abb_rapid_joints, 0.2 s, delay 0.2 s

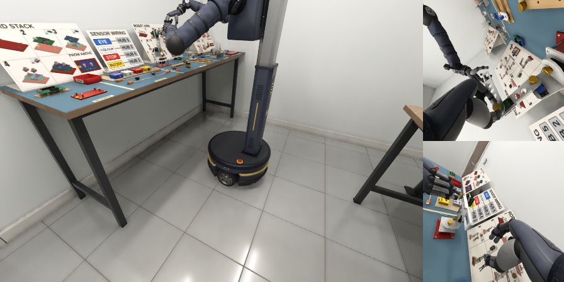R joints 78 29 -61 66 93 -59 -28, 702 -100 1092, 14 21 -97, 55 80 25, 33, tips 15 23 124, 24 71 125, 6 71 125, -10 40 66, -22 39 59. L joints 38 44 -51 112 -5 -17 -28, 629 109 1070, 100 0 0, 0 100 -4, 6, tips 16 -31 124, 16 -59 124, 7 -43 67, -10 -40 59, -21 -40 54. Torso joints 728. Base. Camera -370 1203 1127, 39 -73 -55, -88 -48 2
T_ROB_R: MoveAbsJ [77.7,29.3,-60.7,65.6,92.8,-59.1,-28.2], vmax, fine, tool0;
T_ROB_R: g_MoveTo 32.7;
T_ROB_R: Set_thumb [15.0,23.2,124.1];
T_ROB_R: Set_index [23.7,71.2,125.3];
T_ROB_R: Set_middle [6.4,70.7,125.3];
T_ROB_R: Set_ring [-9.9,40.5,66.1];
T_ROB_R: Set_little [-21.5,38.9,59.4];
T_ROB_L: MoveAbsJ [37.9,44.3,-51.3,111.7,-5.1,-17.2,-27.9], vmax, fine, tool0;
T_ROB_L: g_MoveTo 5.7;
T_ROB_L: Set_thumb [15.9,-30.6,123.9];
T_ROB_L: Set_index [16.2,-59.2,124.4];
T_ROB_L: Set_middle [6.7,-43.4,66.7];
T_ROB_L: Set_ring [-9.5,-39.9,59.2];
T_ROB_L: Set_little [-21.2,-40.0,53.9];
Set_torso [728.2];
Set_base [0.0,0.0,0.0];

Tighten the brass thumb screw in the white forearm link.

T_ROB_R: MoveAbsJ [77.7,29.3,-60.6,65.5,92.9,-59.2,-28.3], vmax, fine, tool0;
T_ROB_R: g_MoveTo 32.9;
T_ROB_R: Set_thumb [15.1,23.0,124.1];
T_ROB_R: Set_index [23.7,71.4,125.3];
T_ROB_R: Set_middle [6.5,70.8,125.8];
T_ROB_R: Set_ring [-9.9,40.5,66.5];
T_ROB_R: Set_little [-21.1,39.6,59.4];
T_ROB_L: MoveAbsJ [71.5,47.0,-81.4,115.4,24.1,-45.8,-66.2], vmax, fine, tool0;
T_ROB_L: g_MoveTo 0.0;
T_ROB_L: Set_thumb [16.4,-44.0,119.9];
T_ROB_L: Set_index [17.2,-49.6,121.4];
T_ROB_L: Set_middle [6.8,-44.4,63.4];
T_ROB_L: Set_ring [-9.5,-40.9,57.2];
T_ROB_L: Set_little [-21.2,-41.0,51.6];
